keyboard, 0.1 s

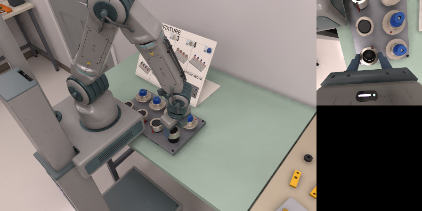R -38 770 680, -17 96 20, 75 0 67, 55. Base. Camera 850, -8 68 73, 99 12 0

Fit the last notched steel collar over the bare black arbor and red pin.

> f5 x10
